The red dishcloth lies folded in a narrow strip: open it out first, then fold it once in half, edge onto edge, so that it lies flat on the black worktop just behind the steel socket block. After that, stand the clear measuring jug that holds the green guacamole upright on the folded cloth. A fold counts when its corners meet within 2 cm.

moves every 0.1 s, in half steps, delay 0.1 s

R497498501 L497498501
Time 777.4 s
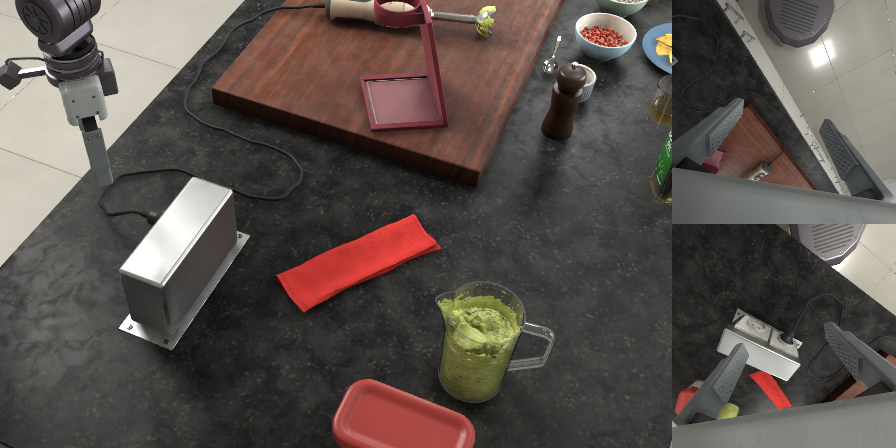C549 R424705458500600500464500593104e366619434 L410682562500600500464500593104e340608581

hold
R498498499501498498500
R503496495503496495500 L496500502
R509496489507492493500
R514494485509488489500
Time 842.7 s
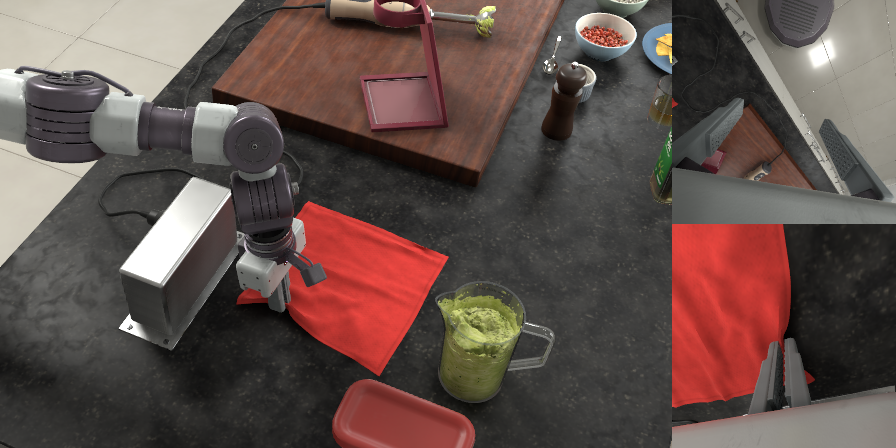C549 R486760434508600496455500411006e421678447 L410682562500600500464500593104e340608582

R522418544486500492500
R521422546485500491500
R522428551485500491500
R525434555486500489500
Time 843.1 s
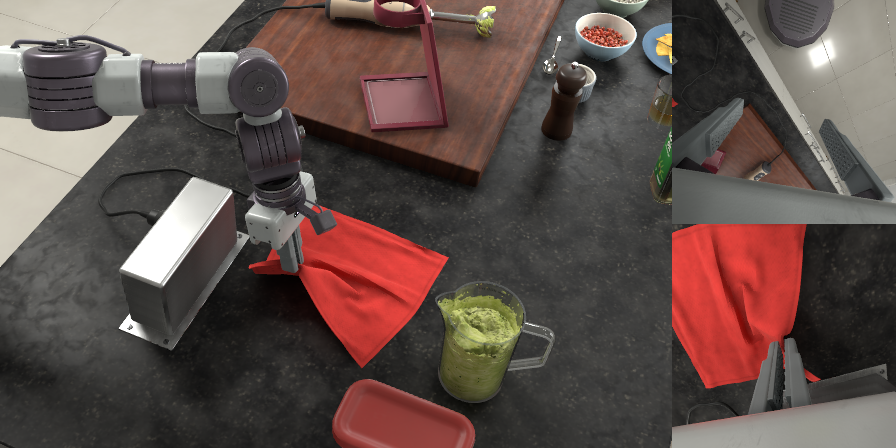C549 R491744442514598487455494411006e421670452 L409682562500600500464500593104e340608582

R528448565485500486500
R530462573486500484500
R533484577488500485500
R533504577490500486500
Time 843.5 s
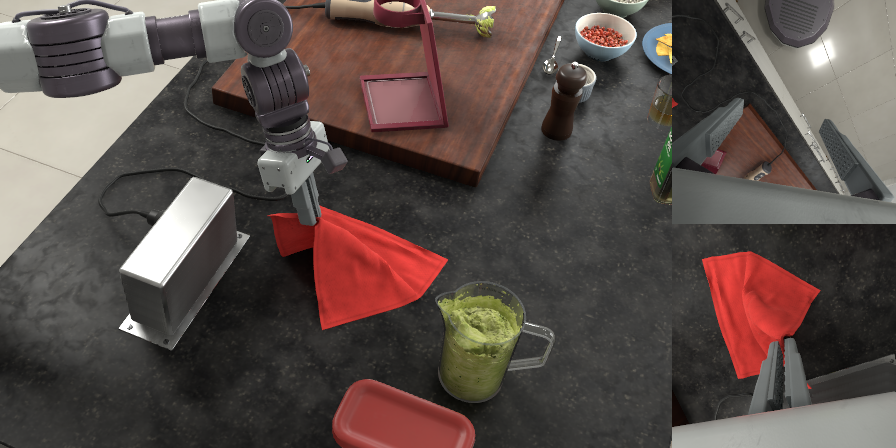C549 R498735455523595477454490412006e423664461 L410682562500600500464500593104e340608582

R531528571490502486500
R528544565490502486500
R523558554490502486500
R519568545490502489500
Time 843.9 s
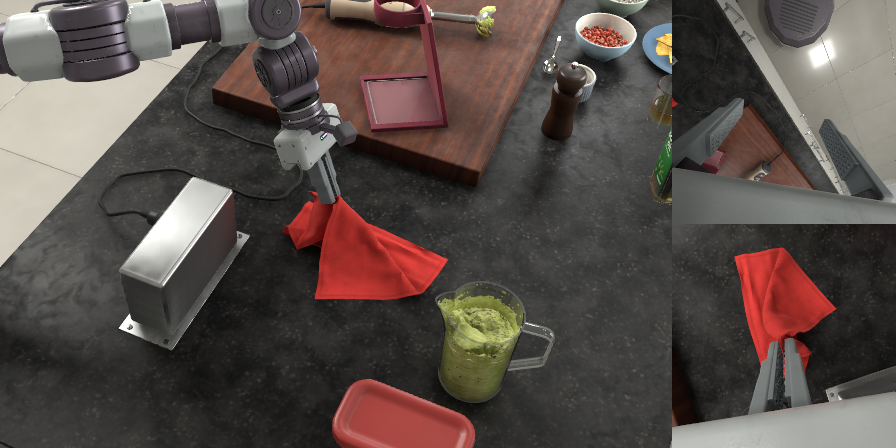C549 R505742469531590470452487413006e426668473 L410682562500600500464500593104e340608581

R514576534490502489500
R509574527492502490522
R500548512505498496500
R493518500517496503500
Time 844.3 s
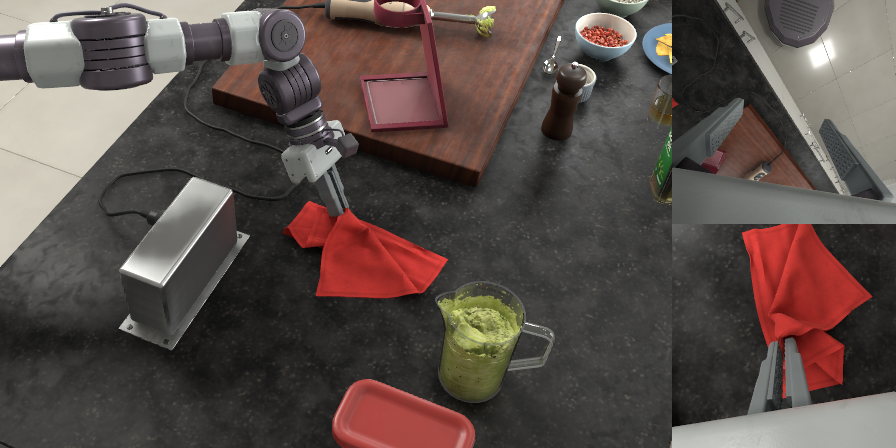C549 R509757476536586464450485415008e428679481 L410682562500600500464500593104e340608581

R489500491525494509500
R488500493527492510500
R488498493527494510500
R489500498525494509500
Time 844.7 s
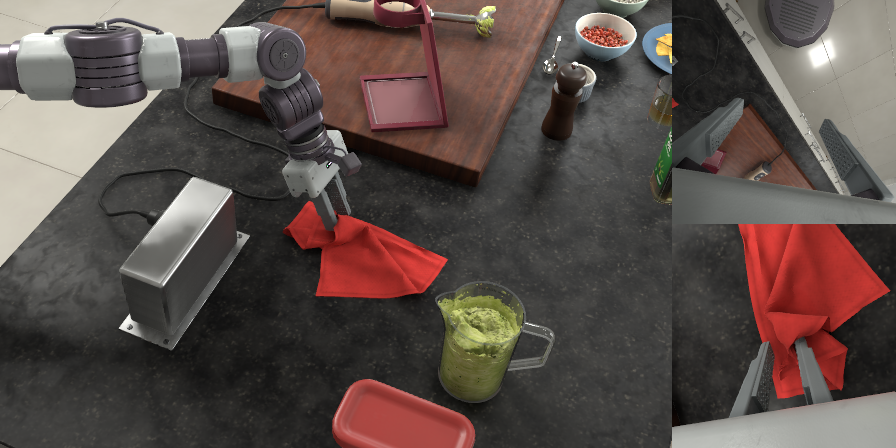C549 R508759474532593480454497411028e428679473 L409682561500600500464500593104e340608581

R499500513518496502500
R507502528508498495500
R512502538502500492500
R514500539500500493500
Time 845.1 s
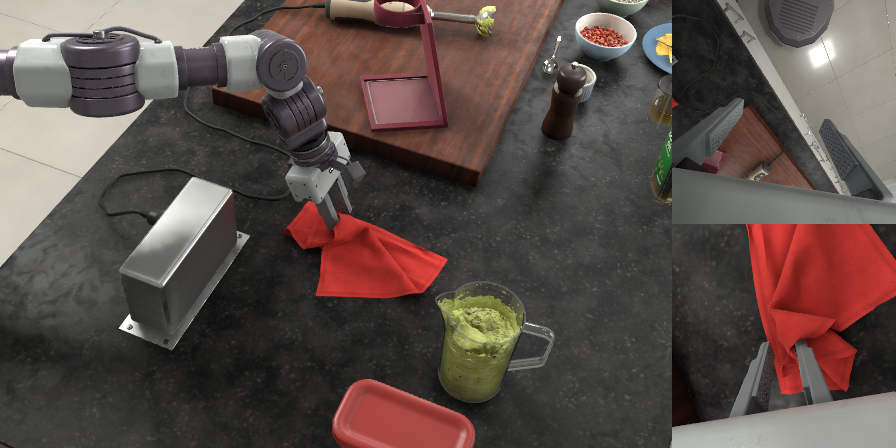C549 R509759477532594491456506410028e427679470 L410682562500600500464500593104e340608582

R514498539500500493500
R511492532500500493500
R503462502498502492500
R494430464495506492500
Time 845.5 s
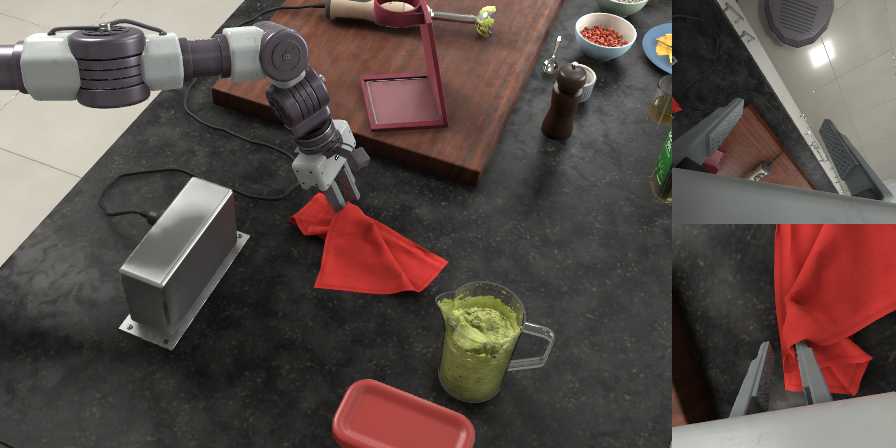C549 R512759484536593490456508410028e428681475 L410682562500600500464500593104e340608582

R486428421491510492500e487452445
R480450396485512493503
R482472385483518494500
R491482389482522491500
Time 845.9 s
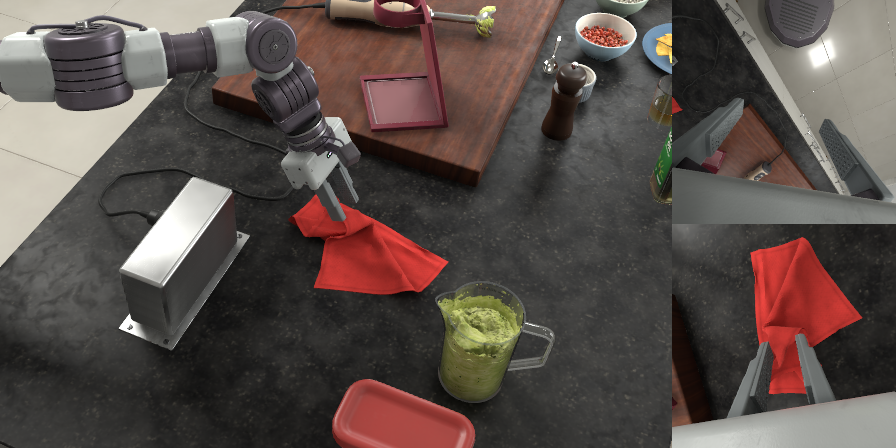C549 R510747468540590481451504413031e425672464 L409682561500600500464500593104e340608581

R502496405483528489500
R510506419485530486503
R515512430486532484500
R513512437486530484500
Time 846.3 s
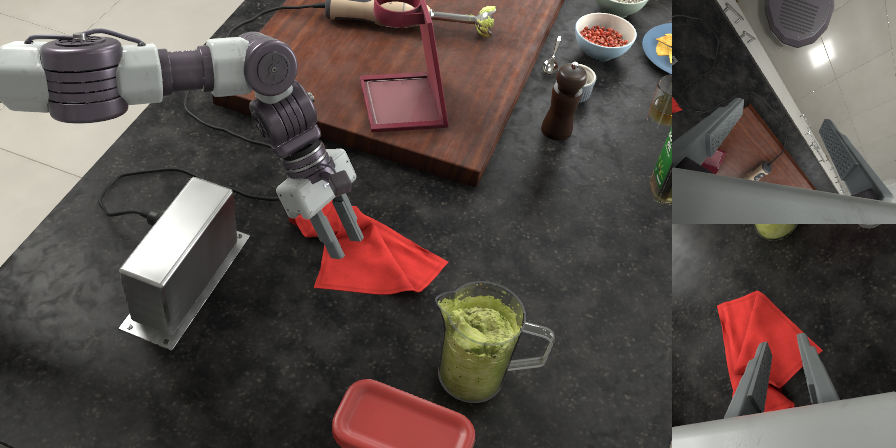C549 R511747449541583464435499424034e424673460 L410682562500600500464500593104e340608582

R507506462490520489500
R499500486
R496496500499502497500
hold
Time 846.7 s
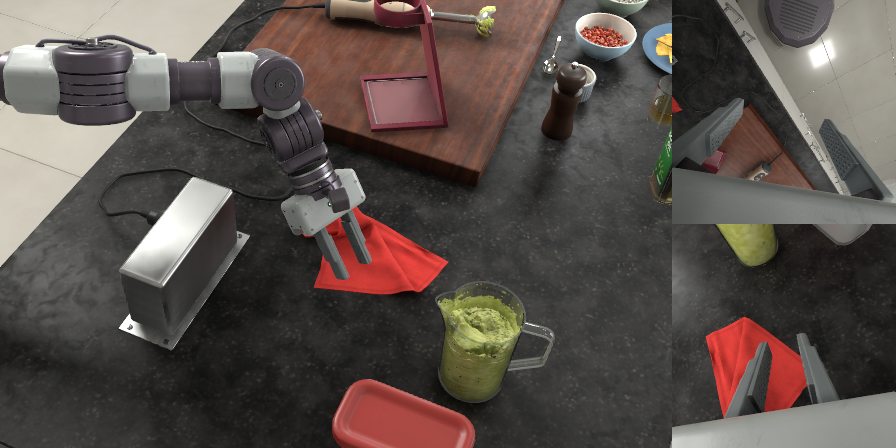C549 R514748442541579455426500432034e426678463 L410682562500600500464500593104e340608582

hold
R480506513500508500500
R464514525502516501497
R454520533502520501500
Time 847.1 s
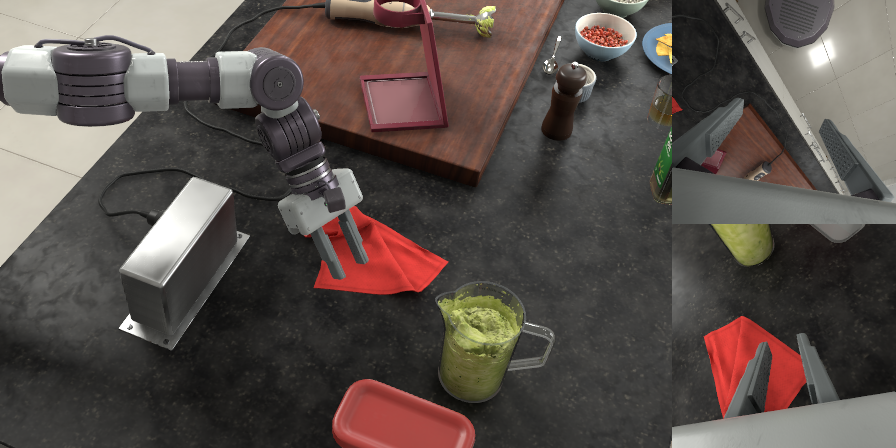C549 R511749443540579453424500435034e426678463 L410682562500600500464500593104e340608582

R455522531502520501500
R466532521501514503500
R479540511501508503500
R489534503
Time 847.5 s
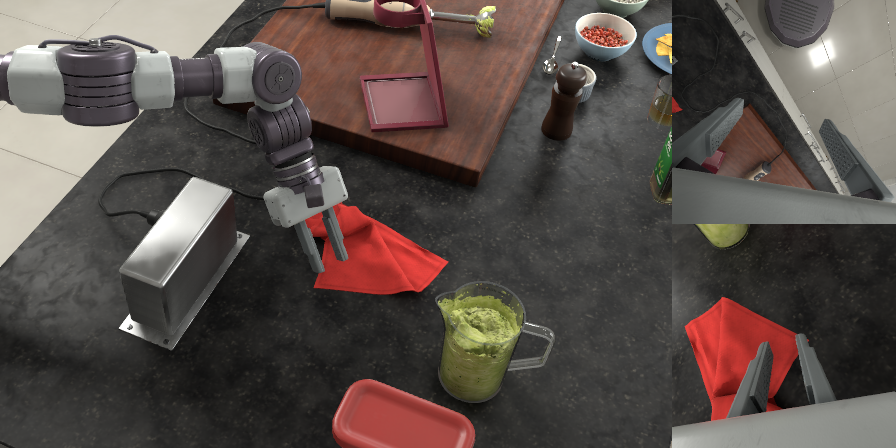C549 R504755448534580450417500444031e427680465 L409682562500600500464500593104e340608582

R494522501500500500491
R500508504
R501502506500500500490
R506502506500500500490
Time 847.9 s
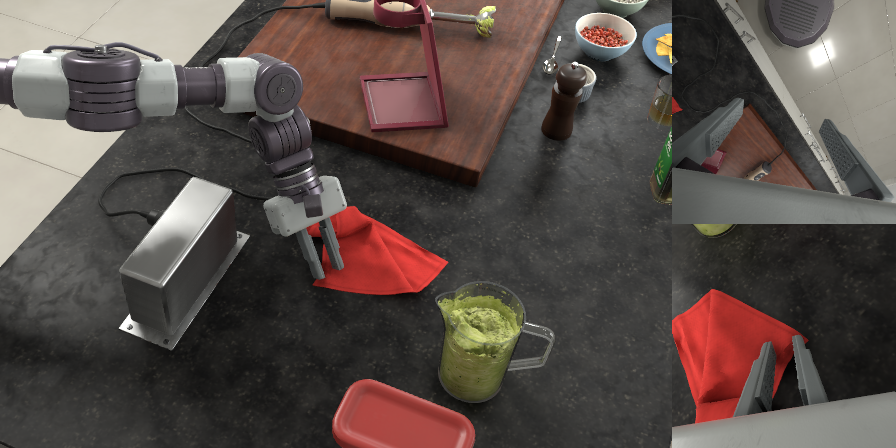C549 R504759448533580449417500445020e427683466 L409682562500600500464500593104e340608582

R507502504500500500490
R507502504500500500492
R507500504500500500495
R505500503
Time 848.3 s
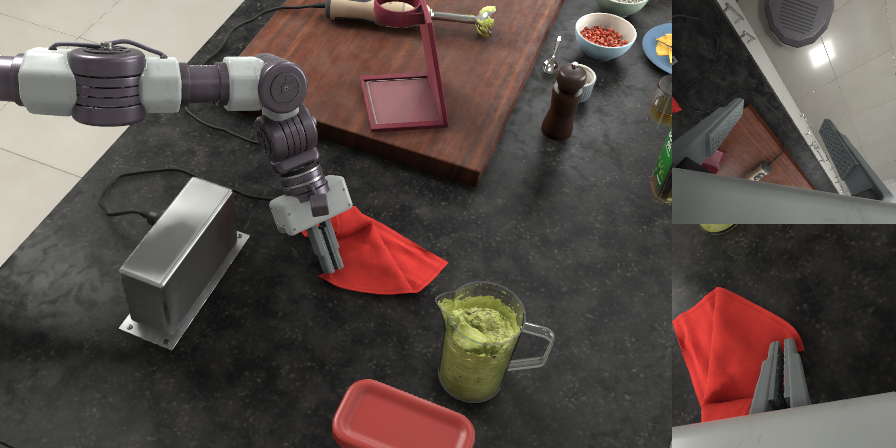C549 R507760449533580449416500445002e428685470 L410682562500600500464500593104e340608582

R502500504
hold
R496496502
R494488501
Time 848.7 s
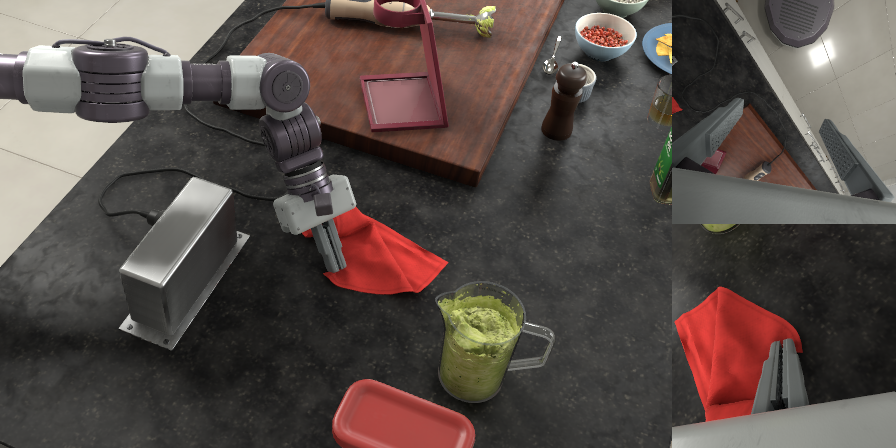C549 R508760450533580449416500445002e428686473 L409682562500600500464500593104e340608582

R496480500
R496480500
hold
hold
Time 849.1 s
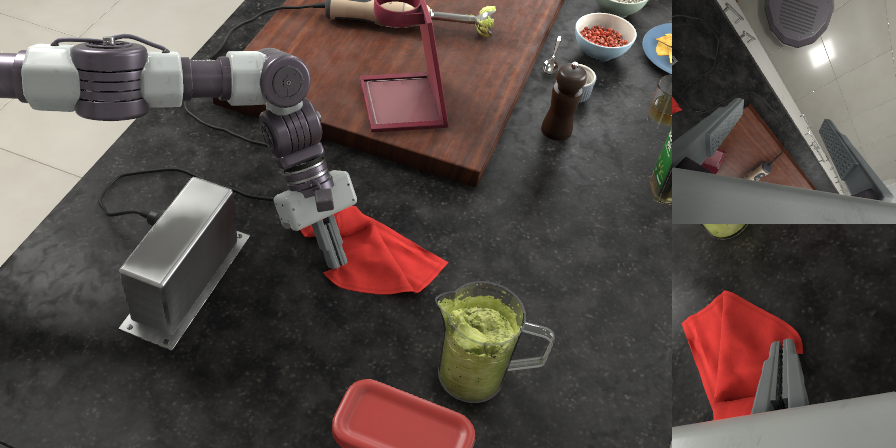C549 R508758450533580449416500445002e428684473 L410682562500600500464500593104e340608582

hold
hold
hold
hold
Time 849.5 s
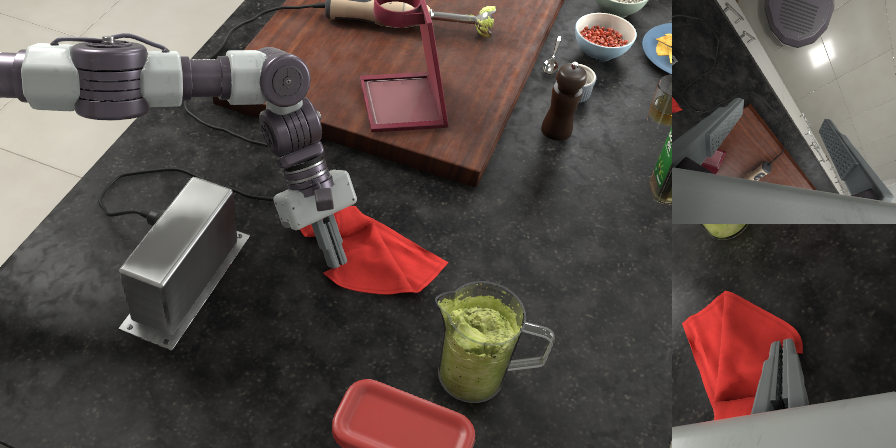C549 R508758450533580449416500445002e428684473 L410682562500600500464500593104e340608582

R494496499
hold
hold
hold
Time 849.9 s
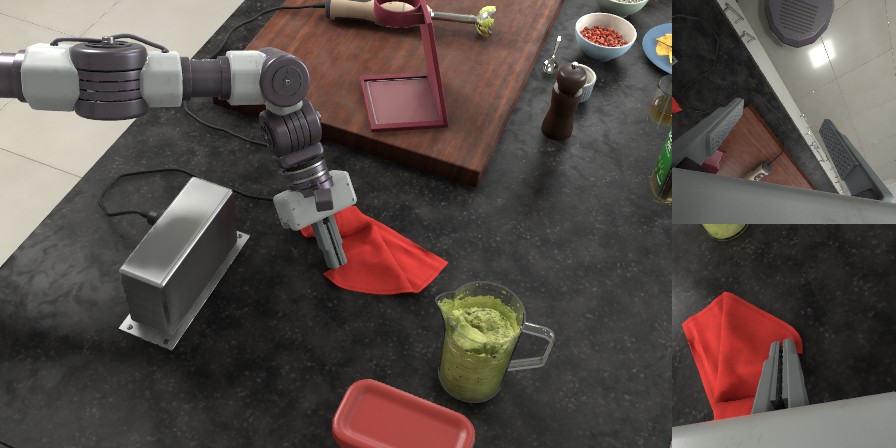C549 R508758449533580449416500445002e428684473 L410682562500600500464500593104e340608582

R492492471501490498500
R491488443501480498500
R488486420501476498500
R489490423500474500500
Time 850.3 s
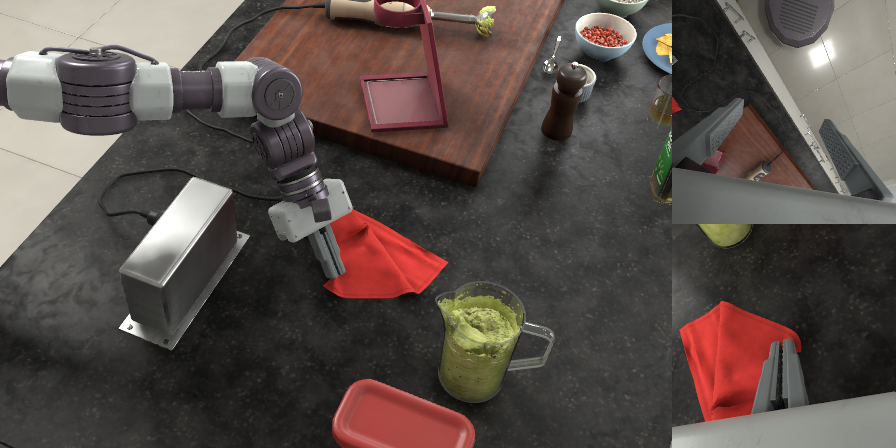C549 R507756442537580453421500438002e426681462 L410682562500600500464500593104e340608582

R490490425498474499500
R494488430498474499500
R508490434498474499500
R522494434500474500500
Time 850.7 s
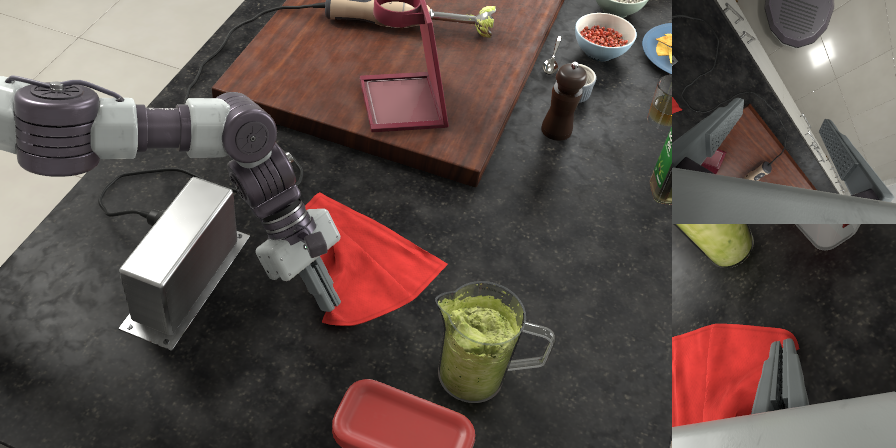C549 R506755427545579459434500425002e419678442 L409682562500600500464500593104e340608582

R535496435501474498500
R541500438499474497500
R540508440497474493500
R535514447495476492526
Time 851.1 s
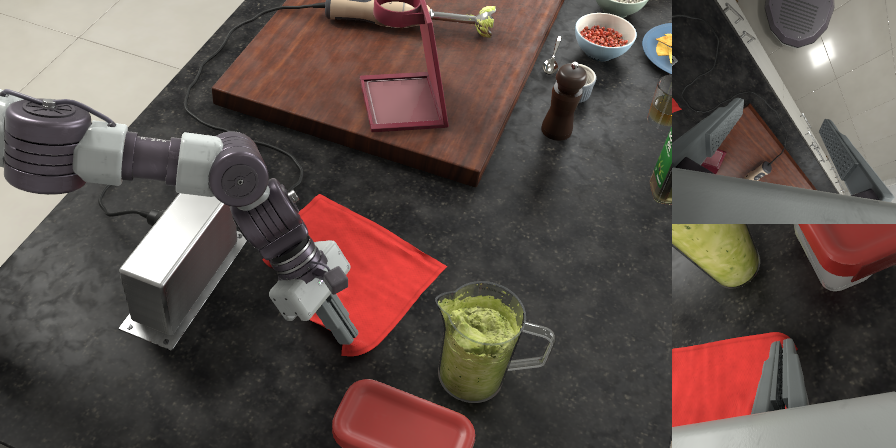C549 R514755414552579468448500414002e416681437 L410682562500600500464500593104e340608582

R522508471497484493500
R511500502499492497500
R503494518
R498496518502500501500
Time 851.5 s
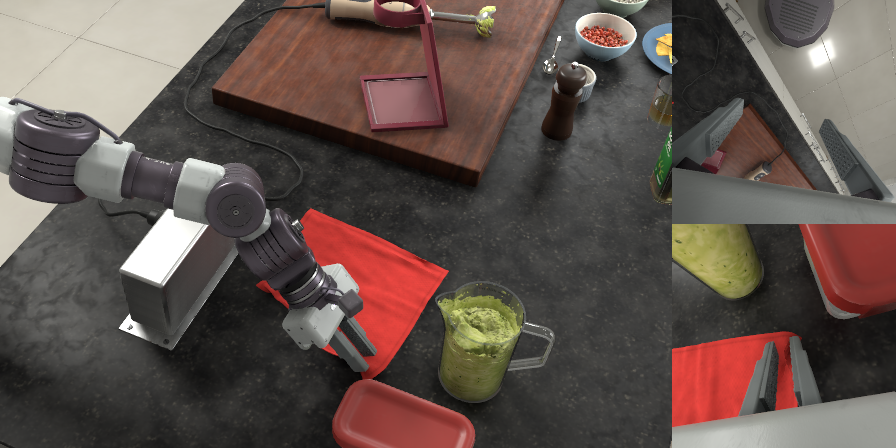C549 R519757409557577472457500410021e417685438 L410682562500600500464500593104e340608582

R492500502
R484504481
R479502469
R478494470
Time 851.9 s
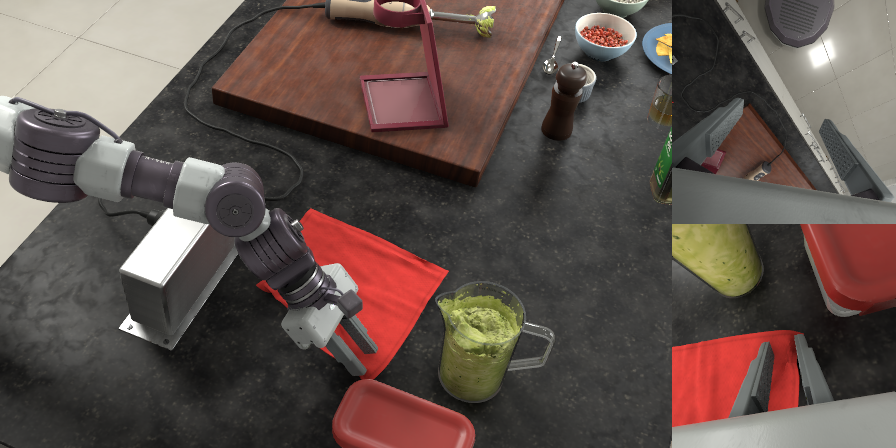C549 R517758408557578473457500410028e417686438 L410682562500600500464500593104e340608582

R479464499501500506500
R476436532504500512500
R471436574508498517500
R460454595509496520500
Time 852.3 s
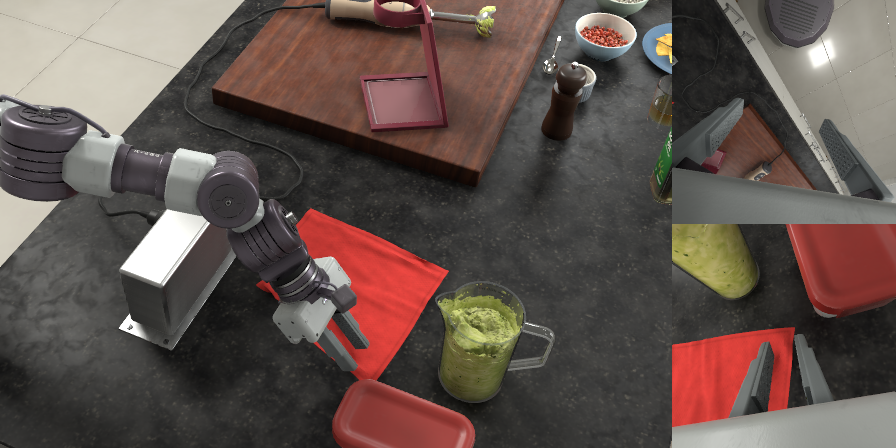C549 R514750409553581475457500410028e415681435 L410682562500600500464500593104e340608582

R455470606510496522500
R454476608510498522500
R458484613510498522500
R462494615510498522500
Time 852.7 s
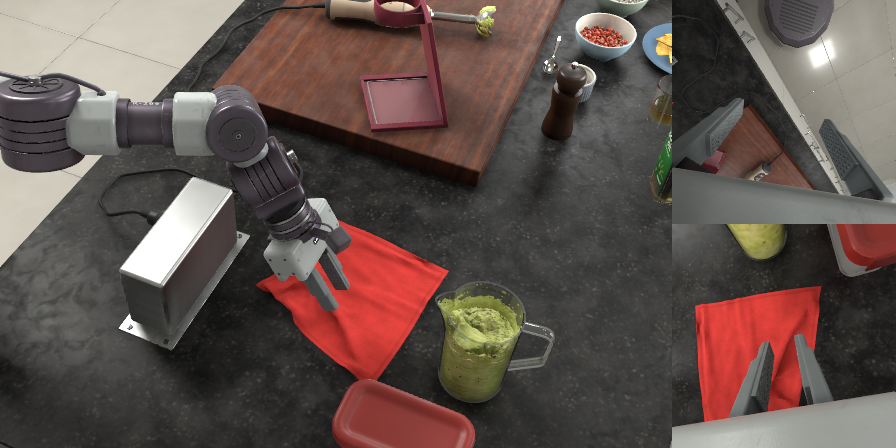C549 R506745429542589481459500409028e416673438 L410682562500600500464500593104e340608582

R466502616510500525500
R468508617510500525500
R470510618511500523500
R471510609510500522500
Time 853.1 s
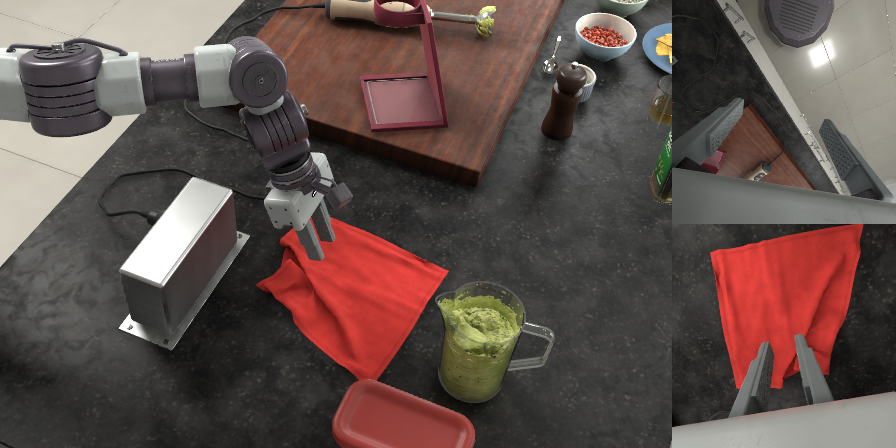C549 R501746452527595488459500409028e421671451 L410682562500600500464500593104e340608582

R479506569
R488500530503500507500
hold
R494498499
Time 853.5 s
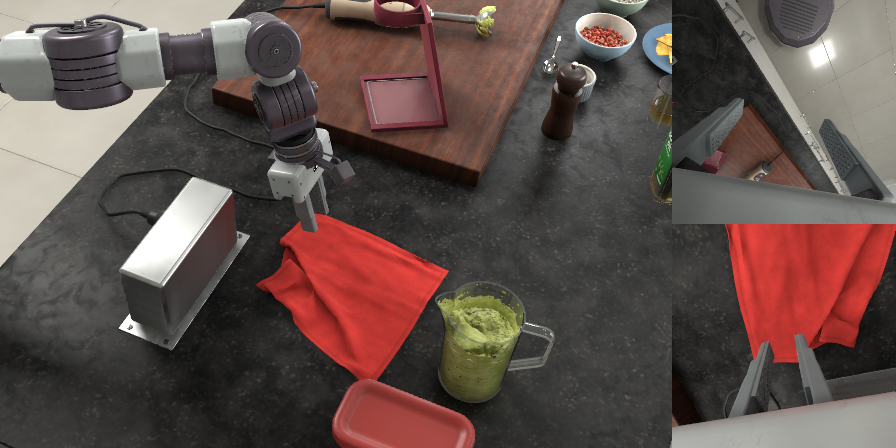C549 R499747464519598492459500409028e425671463 L410682562500600500464500593104e340608582

hold
hold
R493498503
R493498503
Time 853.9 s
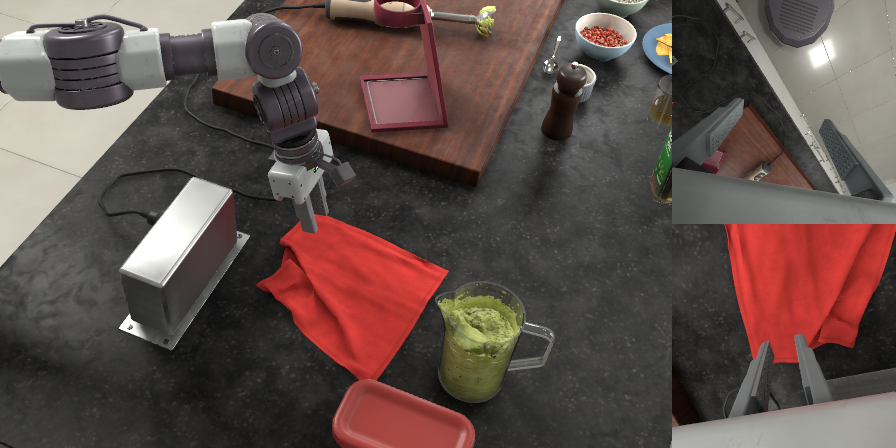C549 R498747464519598492459500409028e425672464 L410682562500600500464500593104e340608582

hold
R494498501
hold
hold
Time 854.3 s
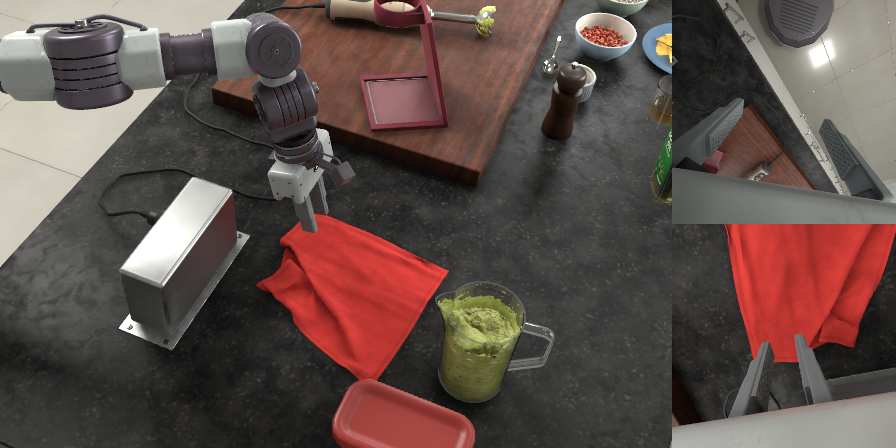C549 R498747464519598492459500409028e425671464 L410682562500600500464500593104e340608582

R481506481501504503500
R469514459503510507500
R463518446505512508500e493508463
R463516446505512508500e492506467
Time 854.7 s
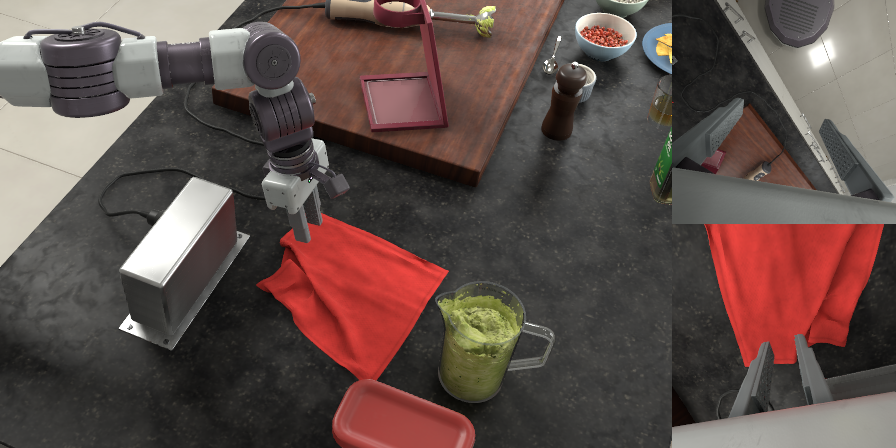C549 R495749459516598492456500410028e424672461 L410682562500600500464500593104e340608582

R463516449505512508500e493510470
R463516449505514508500e494514475
R463516449505514508500
R464518452505512508500
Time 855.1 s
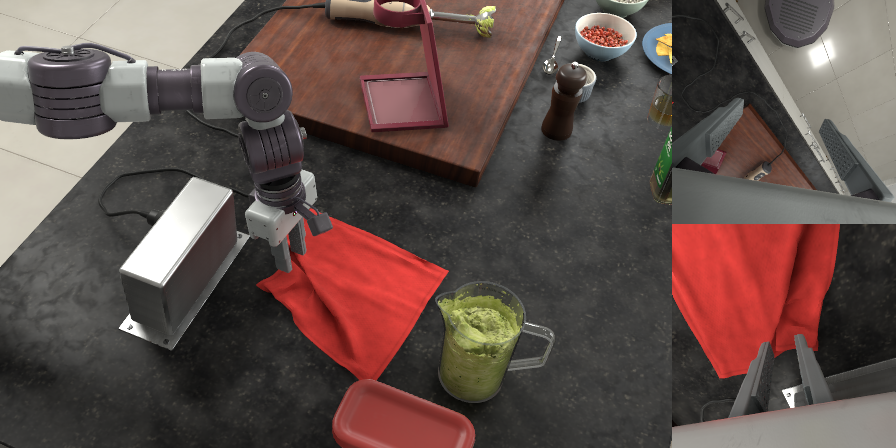C549 R490752449511599494449501414028e422673453 L410682562500600500464500593104e340608582

R471530463503508507500
R480540476
R489536491499502502500
R494522499500502500493
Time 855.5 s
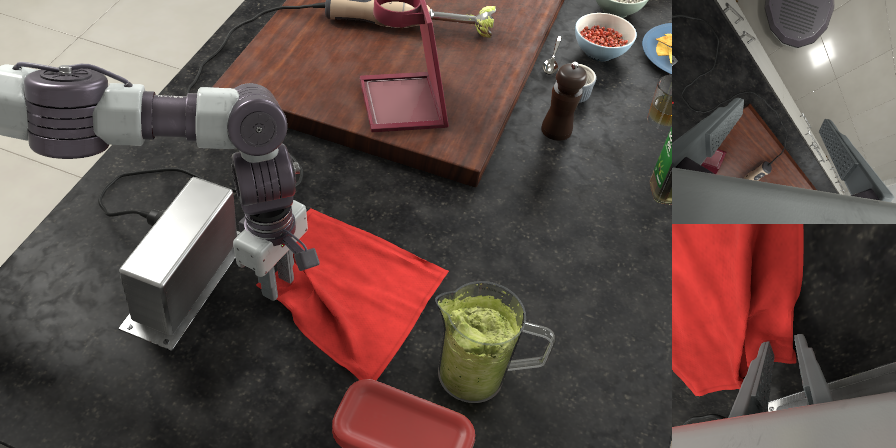C549 R485760441506600496444500417028e421677448 L410682562500600500464500593104e340608582

R496508507
R498502508500500500485
R501502510
R503502511500500500493
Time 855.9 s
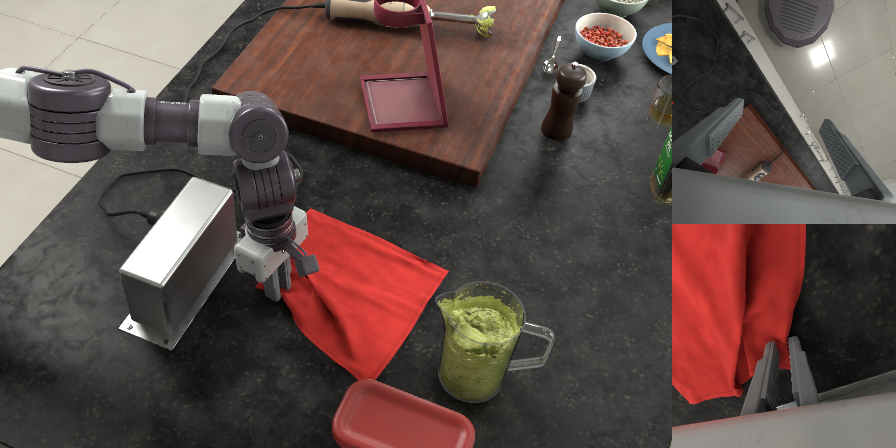C549 R485762442506600496443500418013e421679448 L409682562500600500464500593104e340608582

R503500511500500500494
R501500510
R499500509
R499500506
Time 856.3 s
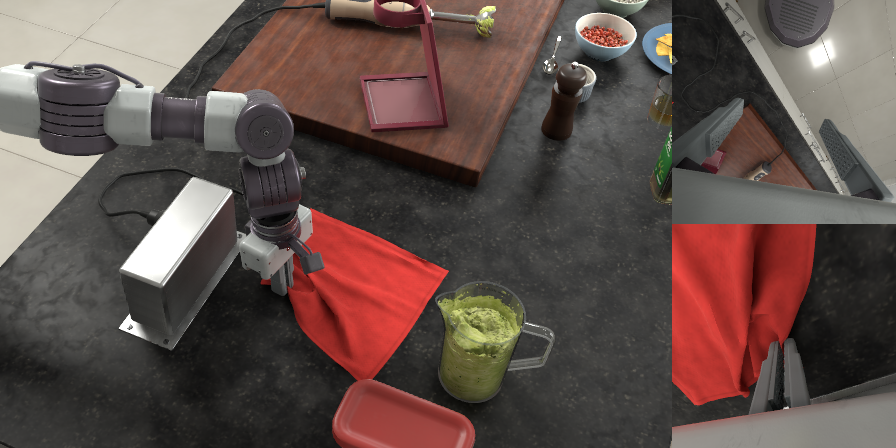C549 R486762444505600496443500418005e423680452 L410682562500600500464500593104e340608582

hold
R496498502
R494488501
R494480501
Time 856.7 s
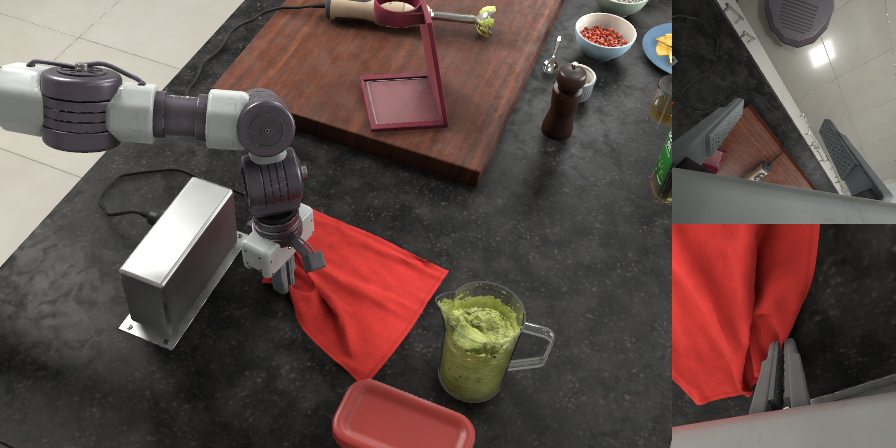C549 R487762444505600496443500418005e423680453 L410682562500600500464500593104e340608582

R494482501
hold
hold
hold
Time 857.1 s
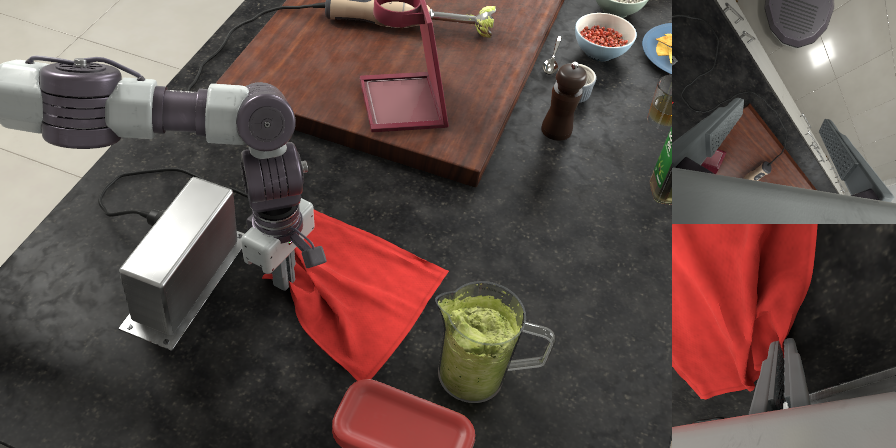C549 R487760444505600496443500418005e423679454 L409682562500600500464500593104e340608582

R476490483500494500500
R458486462502490501500
R447486449502488501500
R447494449502486504500
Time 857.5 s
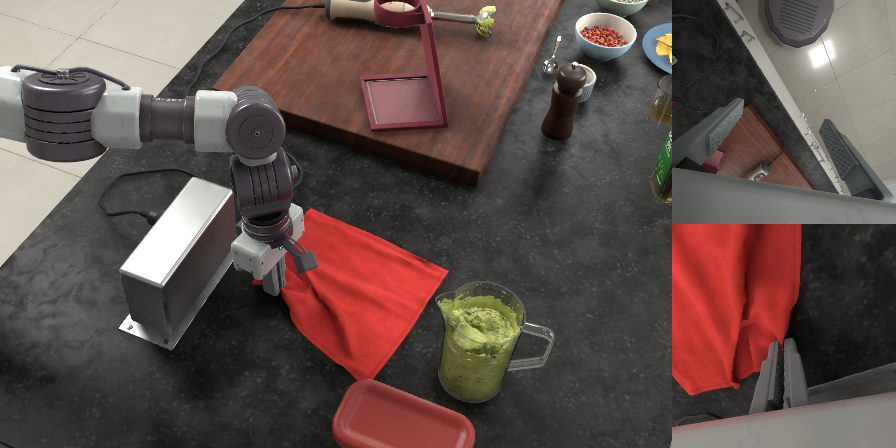C549 R484759441505600496446500416005e420677446 L410682562500600500464500593104e340608582

R449504452502486504500
R455512458501488503523
R474508481
R492500502
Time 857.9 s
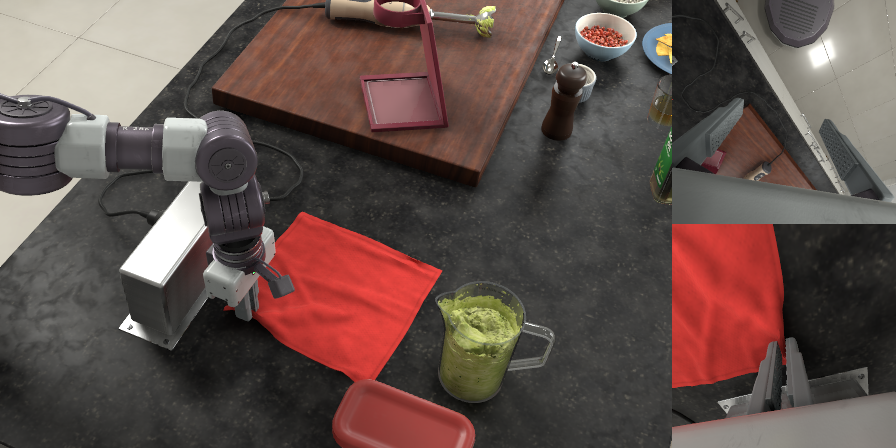C549 R473760430504600498455500411011e413676433 L410682562500600500464500593104e340608582

R502494515
R502496515
R496498502
R488502485
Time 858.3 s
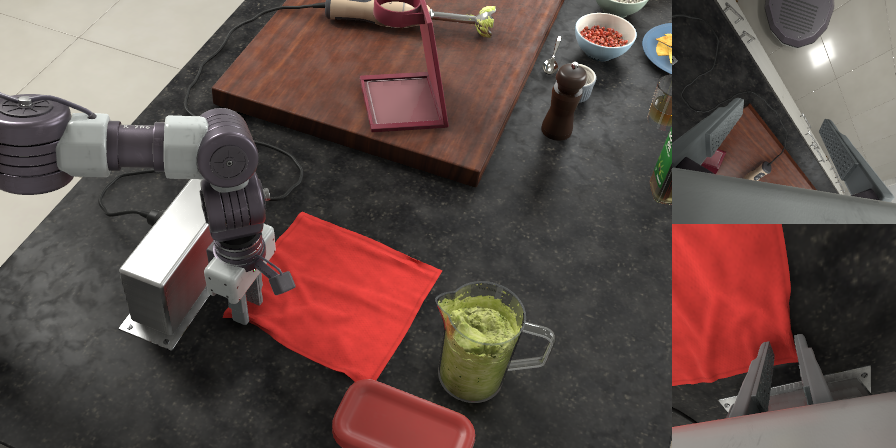C549 R474760432503600498455500411028e413676433 L410682562500600500464500593104e340608582

R482502475
R482500472
R482498475
R487494480
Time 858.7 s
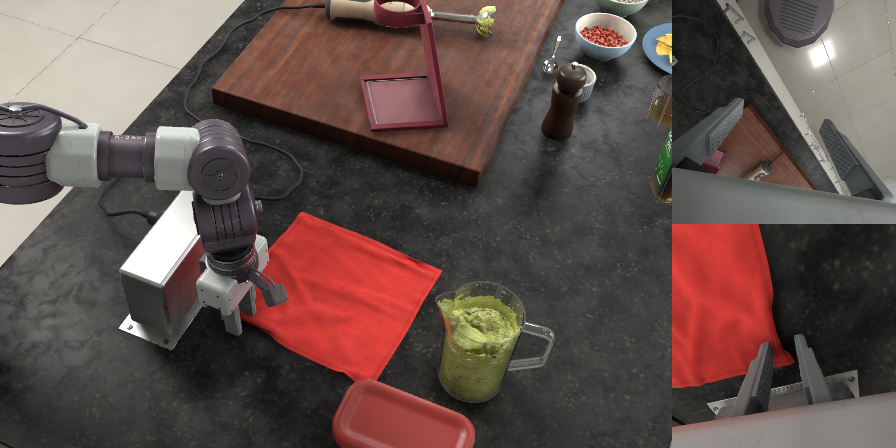C549 R472760427503600498455500411028e411677430 L409682561500600500464500593104e340608582

R501466503
R518438528499498497500e518464535
R539438559499498494500e533462558
R553458578497498493503
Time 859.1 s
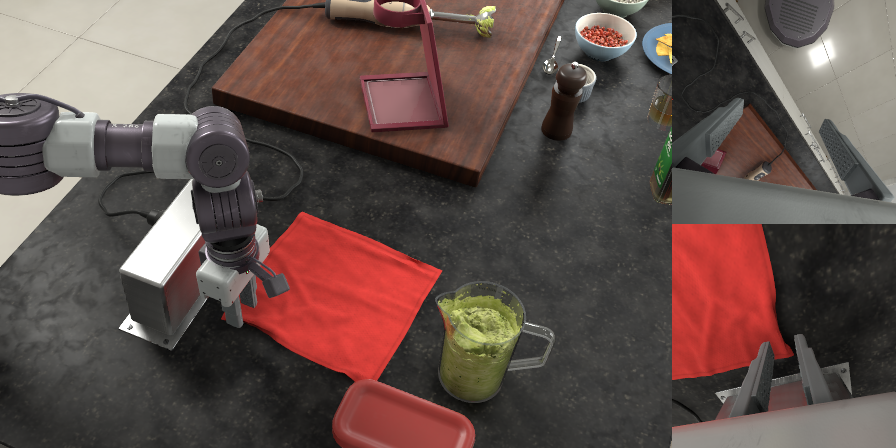C549 R474753428505600498455500410028e411674431 L410682562500600500464500593104e340608582

R560476586496498495500
R563482588495498492500
R559492591496500488500
R555500593497502486500
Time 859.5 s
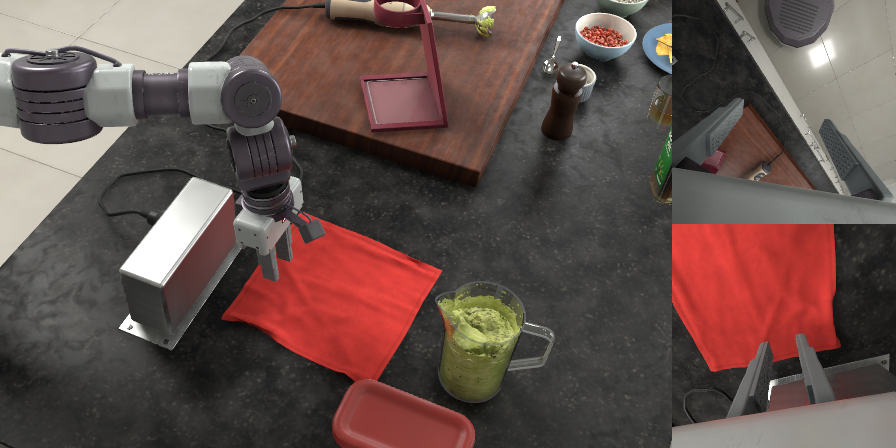C549 R487748445509599496456500410031e419670447 L410682562500600500464500593104e340608582

R550506594498502485500
R552508595497504482500
R552512595497504482500
R549512589496504483500
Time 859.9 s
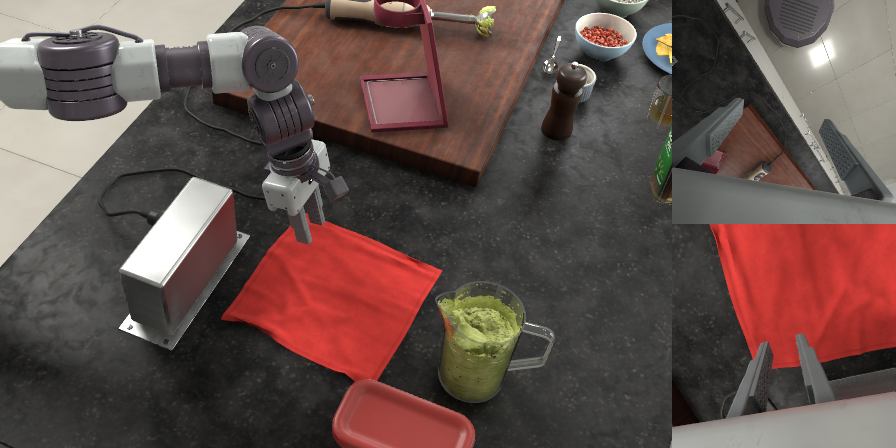C549 R498750464520598493454503411031e424672459 L409682562500600500464500593104e340608582

R530506558497502489500
R509500524
hold
hold
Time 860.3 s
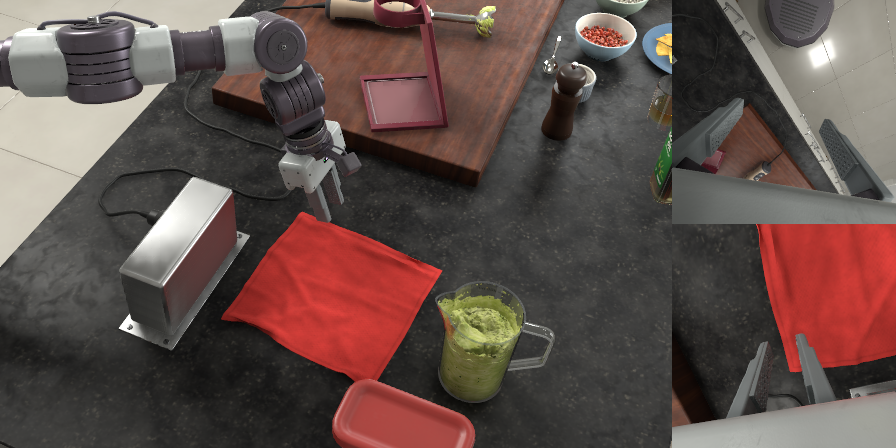C549 R504752474525596491454504412031e427675470 L410682562500600500464500593104e340608582

hold
hold
R485512505497498505500
R478526505493496507500
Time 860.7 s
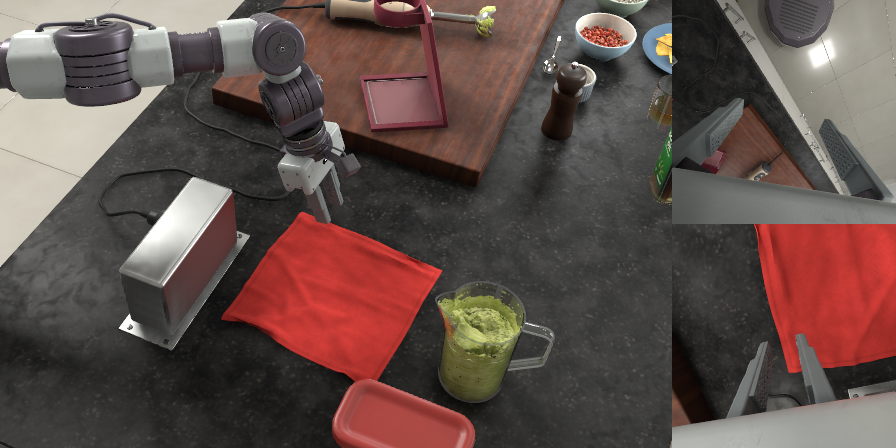C549 R504752474525596492454505412031e427674469 L409682562500600500464500593104e340608582

R479536504
R487536502498498503500
R492530498
R496520500500500500491
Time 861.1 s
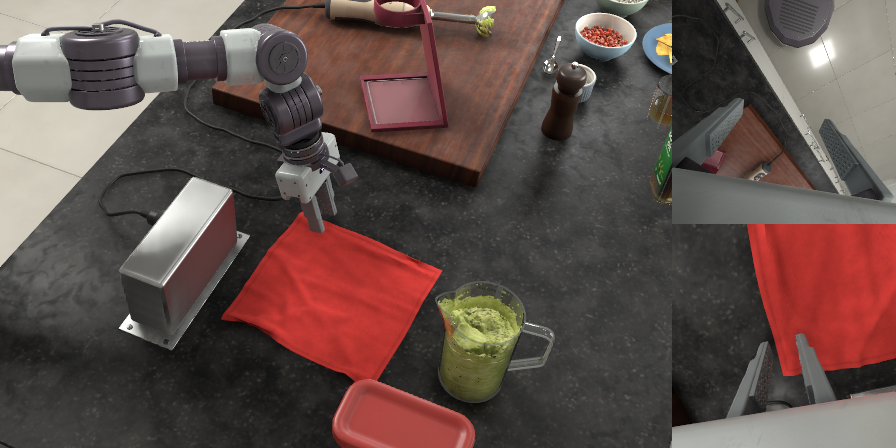C549 R502759474521597489455500411031e427678471 L410682562500600500464500593104e340608582

R494508499
R491502495500500500483
R491502492
R490502489500500500492
